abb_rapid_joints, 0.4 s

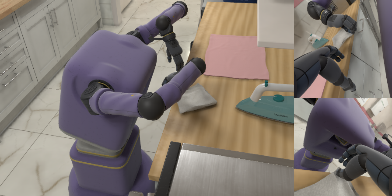R joints 130 28 -97 102 152 -82 -84, 417 -67 921, -8 6 -99, -88 46 10, 19, tips 17 23 106, 26 58 107, 7 58 107. L joints 133 49 -75 144 95 -78 53, 390 119 947, 7 8 -99, -69 72 1, 75, tips 17 5 106, 26 -85 107, 7 -85 107. Torso joints 130. Camera 656 -1144 1730, -25 76 -61, 96 27 -6
T_ROB_R: MoveAbsJ [130.0,27.8,-97.1,101.7,151.7,-82.1,-83.7], vmax, fine, tool0;
T_ROB_R: g_MoveTo 18.7;
T_ROB_R: Set_thumb [16.8,23.4,105.6];
T_ROB_R: Set_index [26.3,57.7,106.7];
T_ROB_R: Set_middle [7.2,57.7,106.7];
T_ROB_L: MoveAbsJ [133.4,48.9,-74.6,143.8,95.2,-77.9,52.5], vmax, fine, tool0;
T_ROB_L: g_MoveTo 74.8;
T_ROB_L: Set_thumb [16.5,5.1,105.7];
T_ROB_L: Set_index [26.3,-85.2,106.5];
T_ROB_L: Set_middle [7.2,-85.2,106.5];
Set_torso [129.9];

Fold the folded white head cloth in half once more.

T_ROB_R: MoveAbsJ [130.7,26.7,-96.1,103.5,147.8,-79.9,-78.6], vmax, fine, tool0;
T_ROB_R: g_MoveTo 26.8;
T_ROB_R: Set_thumb [16.8,18.4,105.6];
T_ROB_R: Set_index [26.3,61.7,106.7];
T_ROB_R: Set_middle [7.2,61.7,106.7];
T_ROB_L: MoveAbsJ [133.2,48.9,-74.8,143.9,94.9,-77.8,52.5], vmax, fine, tool0;
T_ROB_L: g_MoveTo 75.5;
T_ROB_L: Set_thumb [16.5,5.5,105.6];
T_ROB_L: Set_index [26.3,-85.6,107.1];
T_ROB_L: Set_middle [7.2,-85.8,106.8];
Set_torso [131.1];
